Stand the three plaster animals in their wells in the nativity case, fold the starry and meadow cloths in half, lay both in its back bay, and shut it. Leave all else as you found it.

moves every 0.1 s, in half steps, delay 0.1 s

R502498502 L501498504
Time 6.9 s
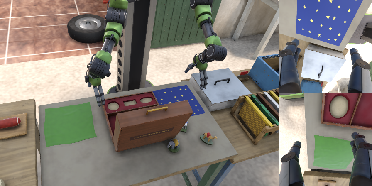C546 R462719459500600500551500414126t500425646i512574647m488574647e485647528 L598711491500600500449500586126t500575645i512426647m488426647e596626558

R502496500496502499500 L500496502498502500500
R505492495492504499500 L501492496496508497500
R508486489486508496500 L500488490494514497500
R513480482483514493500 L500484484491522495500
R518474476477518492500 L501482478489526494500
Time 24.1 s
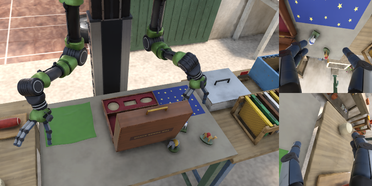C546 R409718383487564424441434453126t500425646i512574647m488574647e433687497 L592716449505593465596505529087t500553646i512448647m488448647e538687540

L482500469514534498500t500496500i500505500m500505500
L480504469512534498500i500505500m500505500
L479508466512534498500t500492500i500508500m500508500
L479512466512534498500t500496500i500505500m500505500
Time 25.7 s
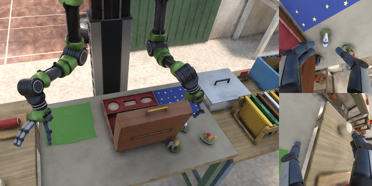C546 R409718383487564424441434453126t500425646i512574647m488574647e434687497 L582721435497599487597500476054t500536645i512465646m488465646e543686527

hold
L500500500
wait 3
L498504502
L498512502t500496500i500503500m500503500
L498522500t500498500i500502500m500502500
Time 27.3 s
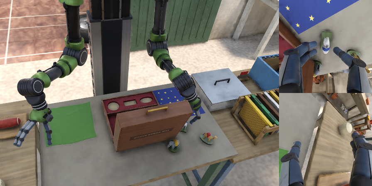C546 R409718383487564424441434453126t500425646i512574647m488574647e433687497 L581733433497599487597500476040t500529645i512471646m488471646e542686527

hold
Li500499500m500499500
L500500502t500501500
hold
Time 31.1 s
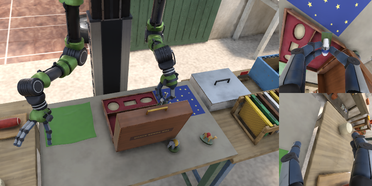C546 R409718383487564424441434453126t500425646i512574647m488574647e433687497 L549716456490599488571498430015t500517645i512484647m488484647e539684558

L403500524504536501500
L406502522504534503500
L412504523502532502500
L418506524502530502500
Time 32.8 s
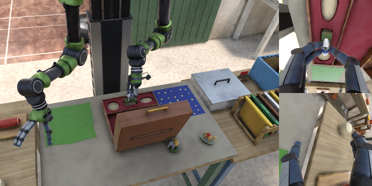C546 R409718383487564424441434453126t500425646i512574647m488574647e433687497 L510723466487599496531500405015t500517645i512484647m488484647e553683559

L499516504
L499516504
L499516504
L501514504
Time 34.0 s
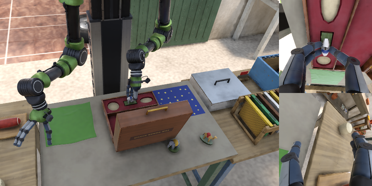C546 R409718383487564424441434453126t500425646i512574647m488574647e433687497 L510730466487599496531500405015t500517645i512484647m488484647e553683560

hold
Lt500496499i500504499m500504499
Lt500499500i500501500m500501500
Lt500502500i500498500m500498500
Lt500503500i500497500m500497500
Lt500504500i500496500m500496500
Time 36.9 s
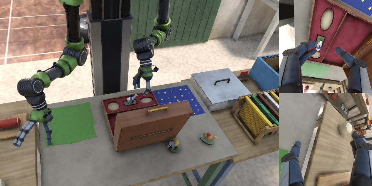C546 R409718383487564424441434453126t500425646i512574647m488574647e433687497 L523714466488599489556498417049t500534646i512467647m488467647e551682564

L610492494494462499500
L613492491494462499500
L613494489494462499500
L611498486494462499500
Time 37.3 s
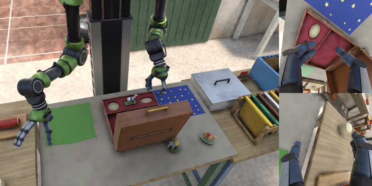C546 R409718383487564424441434453126t500425646i512574647m488574647e433687497 L542713465490598484574496432049t500534646i512467647m488467647e543681568

L600500483494460499500
L590502481496460499500
L582502476498460502500
L579504475498462502500
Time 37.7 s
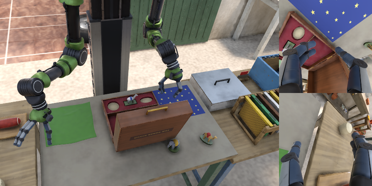C546 R409718383487564424441434453126t500425646i512574647m488574647e433687497 L560713462494598479587495452049t500534646i512467647m488467647e536683564

L577504473499462504500
L575502471499462504500
L575500469499462504500
L575500469499462504500
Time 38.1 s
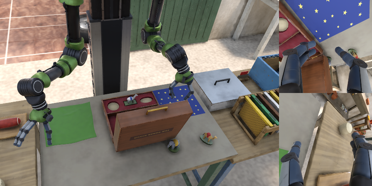C546 R409718383487564424441434453126t500425646i512574647m488574647e433687497 L574713457496597477596497473049t500534646i512467647m488467647e535685553

L576502467499460504500
L574502467499460504500
L570502462499460504500
L565502459499462504500
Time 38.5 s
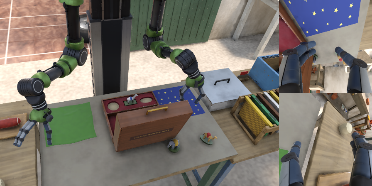C546 R409718383487564424441434453126t500425646i512574647m488574647e433687497 L587714451499597476600500496049t500534646i512467647m488467647e538687540

L557502456499462504500
L547502455499462504500
L538502451501462504500
L530504448501462504500
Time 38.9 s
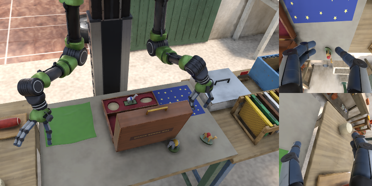C546 R409718383487564424441434453126t500425646i512574647m488574647e433687497 L597715443501597476598503519049t500534646i512467647m488467647e544686527

L525506443505462505500
L521508440512464504500
L517510440514464504500
L513512439516466504500
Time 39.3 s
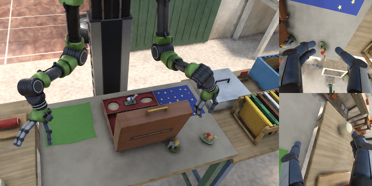C546 R409718383487564424441434453126t500425646i512574647m488574647e434687497 L602716433504598479591505541049t500534646i512467647m488467647e550683513

L515516442515466506500
L517518444515466506500
L514516446514466504500
L512514449512470504500
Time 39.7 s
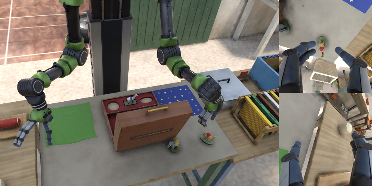C546 R409718383487564424441434453126t500425646i512574647m488574647e434687497 L605719422504599490580503560049t500534646i512467647m488467647e556677497

L508510459510476503500
L506508471508482503500
L502504484
hold
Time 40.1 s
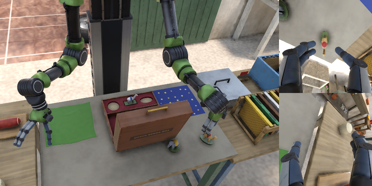C546 R409718383487564424441434453126t500425646i512574647m488574647e434687497 L607722415503600497570500572049t500534646i512467647m488467647e561668484

hold
hold
L502504502
L502512502t500499500i500501500m500501500
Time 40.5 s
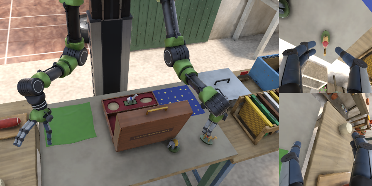C546 R409718383487564424441434453126t500425646i512574647m488574647e434687497 L607722414502600498568500573049t500534646i512467647m488467647e561667483

L502520502500498500500t500496499i500504499m500504499
L500526502t500497500i500503500m500503500
L500532502t500497499
L500536500t500498500i500502500m500502500
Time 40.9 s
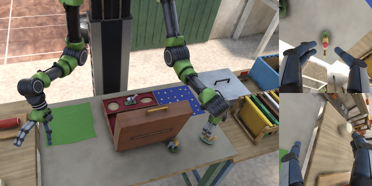C546 R409718383487564424441434453126t500425646i512574647m488574647e434687497 L607725414502600498568500573044t500531645i512470646m488470646e562667482

L500536500t500497500i500503500m500503500
L502532500t500499501i500502500m500502500
L502526500498498500500t500498500i500503500m500503500
L500520500t500501500i500501500m500499500
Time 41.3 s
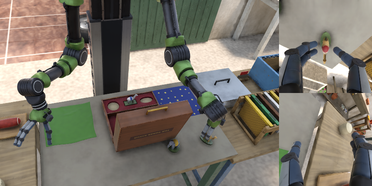C546 R409718383487564424441434453126t500425646i512574647m488574647e434687497 L607731413502600498568500574040t500529645i512472647m488472647e562666481

Li500499500m500499500
L498504502500500500500t500501500i500499500m500499500
hold
hold
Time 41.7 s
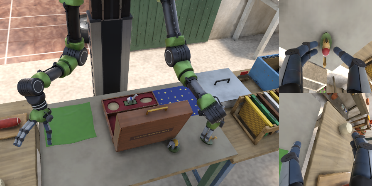C546 R409718383487564424441434453126t500425646i512574647m488574647e434687497 L607734413503600498567500574040t500530645i512472647m488472647e562666481

Lt500496500i500504500m500504500
Lt500495500i500505500m500505500
Li500505500m500505500
Lt500495500i500505500m500505500
Lt500495500i500505500m500505500
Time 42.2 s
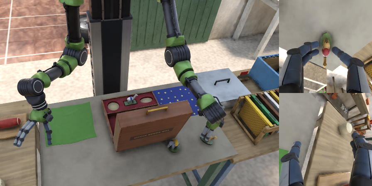C546 R409718383487564424441434453126t500425646i512574647m488574647e434687497 L607734413503600498567500574031t500525645i512477647m488476647e562666481

Li500505500m500505500
Lt500495500i500505500m500505500
Lt500496500i500505500m500505500
Lt500495500i500505500m500505500
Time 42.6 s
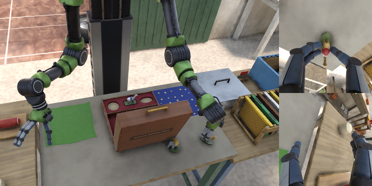C546 R409718383487564424441434453126t500425646i512574647m488574647e434687497 L607734413503600498567500574020t500520645i512482647m488482647e562666481

Lt500501500i500501500m500505500
Lt500498499i500502499m500502499
Lt500494498i500504498m500504498
Lt500490497i500506498m500505498
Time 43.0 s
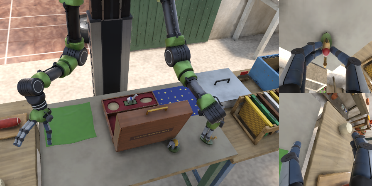C546 R409718383487564424441434453126t500425646i512574647m488574647e434687497 L607734413503600498567500574018t500520646i512484647m488484647e562666481

Lt500490497i500506498m500505498
Li500507498m500506498
hold
hold
L502488502
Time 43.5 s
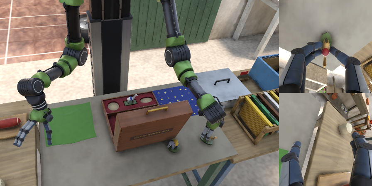C546 R409718383487564424441434453126t500425646i512574647m488574647e434687497 L607734413503600498567500574016t500518645i512484647m488484647e562666481

L504478503
L507466505
L507460509
L504458513498506500500
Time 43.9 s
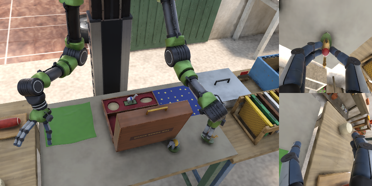C546 R409718383487564424441434453126t500425646i512574647m488574647e434687497 L608730413503600498567500574016t500518645i512484647m488484647e562666481

L501462518496512499500
L496468530492520497500
L492472541490528497500
L484476554488534496500
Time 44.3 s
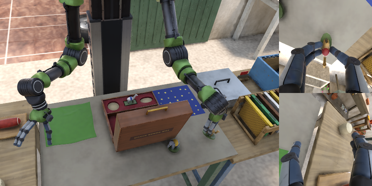C546 R409718383487564424441434453126t500425646i512574647m488574647e434687497 L608724416503600494573502569016t500518645i512484647m488484647e561670486

L481478562488536496500
L477484569487538494500
L479488572487538494500
L481490574487538494500
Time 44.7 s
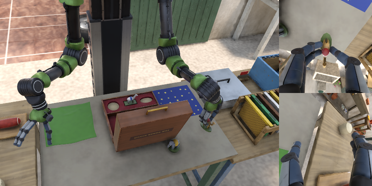C546 R409718383487564424441434453126t500425646i512574647m488574647e434687497 L605721427504599486586504551016t500518645i512484647m488484647e555679501

L481488572488536496500
L478488567494538497500
L475490561499538496500
L474490555501538494500
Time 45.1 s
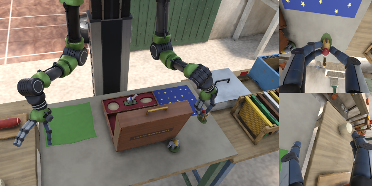C546 R409718383487564424441434453126t500425646i512574647m488574647e434687497 L601719439502598480595504530016t500518645i512484647m488484647e548685519

L470490552503538494500
L466490550503538496500
L463492547503540496500
L457492544503540496500
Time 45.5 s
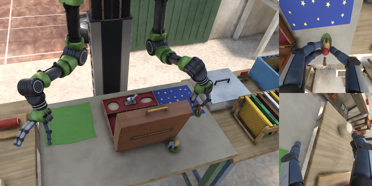C546 R409718383487564424441434453126t500425646i512574647m488574647e433687497 L596717447501598481600501507016t500518645i512484647m488484647e543687530

L453492543503540496500
L449492543503538496500
L449494543503538496500
L448496539503538496500
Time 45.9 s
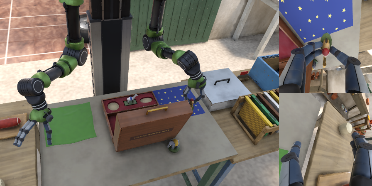C546 R409718383487564424441434453126t500425646i512574647m488574647e433687497 L587716455499599483599498483016t500518645i512484647m488484647e538687541

L446496534503540496500
L445496532503540496500
L443496532503540496500
L441498532503538496500
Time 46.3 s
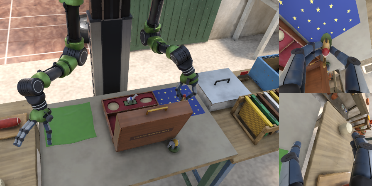C546 R409718383487564424441434453126t500425646i512574647m488574647e433687497 L578716460498599485592496460016t500518645i512484647m488484647e534685552

L441500532503538496500
L437500527504538499500
L434498524504540499500
L428500523506540499500
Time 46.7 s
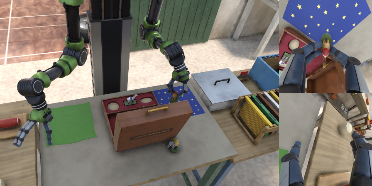C546 R409718383487564424441434453126t500425646i512574647m488574647e433687497 L567716465497599488580495440016t500518645i512484647m488484647e532683562

L422502523506540499500
L420504522504538499500
L420506522504538501500
L422508521504538501500
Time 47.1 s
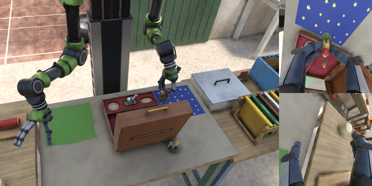C546 R409718383487564424441434453126t500425646i512574647m488574647e433687497 L554716469496600492563497423016t500518645i512484647m488484647e536681570

L426510519506538499500
L431512516506538499500
L437514513504534499500
L446518510504528501500
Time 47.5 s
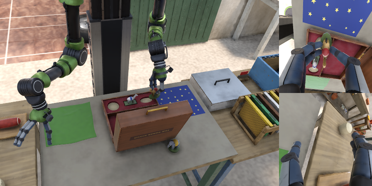C546 R409718383487564424441434453126t500425646i512574647m488574647e433687497 L541718472496600497544499410016t500518645i512484647m488484647e543679574

L456520510502520498500
L469518507502514500500
L477516507500510500500
L487510504
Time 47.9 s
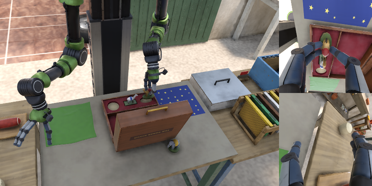C546 R409718383487564424441434453126t500425646i512574647m488574647e433687497 L534721473497600499533500406016t500518645i512484647m488484647e548679574

hold
hold
hold
L500508502
L500514502
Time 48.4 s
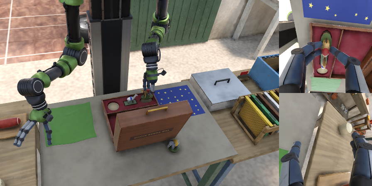C546 R409718383487564424441434453126t500425646i512574647m488574647e433687497 L533723473496600499531500405016t500518645i512484647m488484647e549678574

L499520504
L501518504
L501518504
L502516502
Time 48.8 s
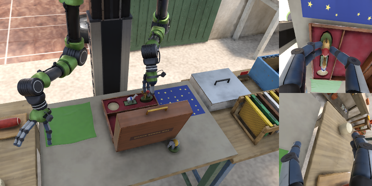C546 R409718383487564424441434453126t500425646i512574647m488574647e433687497 L533726474496600499531500405016t500518645i512484647m488484647e549678574

L500514502
L498512502
L498512502
L500510502
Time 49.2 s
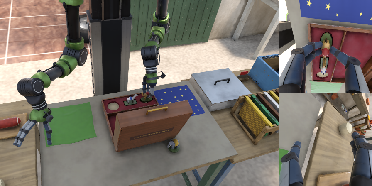C546 R409718383487564424441434453126t500425646i512574647m488574647e433687497 L532729474496600499531500405016t500518645i512484647m488484647e549678575

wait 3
Lt500496499i500503499m500503499
Lt500499500i500500501m500500501
Lt500502500i500498500m500498500
Lt500503500i500497500m500497500
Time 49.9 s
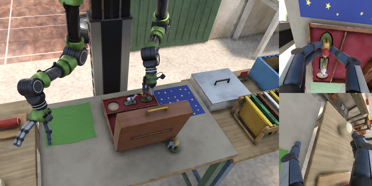C546 R409718383487564424441434453126t500425646i512574647m488574647e433687497 L532729474496600499531500405018t500518646i512483647m488483647e549678575

Lt500504499i500496499m500496499
Lt500508500i500492500m500492500
Lt500513500i500486500m500486500
hold
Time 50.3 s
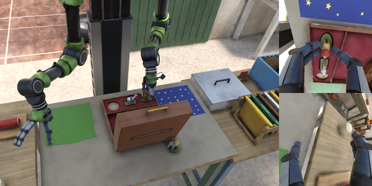C546 R409718383487564424441434453126t500425646i512574647m488574647e433687497 L532730474496600499531500405030t500525645i512478647m488478647e549678575

hold
Li500496500m500496500
hold
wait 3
L500486500
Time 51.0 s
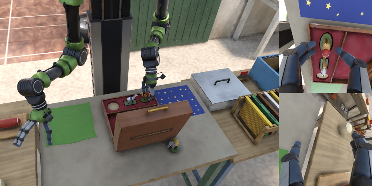C546 R409718383487564424441434453126t500425646i512574647m488574647e433687497 L532730474496600499531500405049t500534645i512467647m488467647e549678575

L500472500
L500450500
L504434503
L503426505
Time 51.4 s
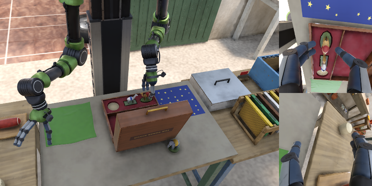C546 R409718383487564424441434453126t500425646i512574647m488574647e433687497 L533724473496600499531500405049t500534645i512467647m488467647e549678574

L505428505
L505446505500496500500
L508466503499488504500
L512484500497476508500
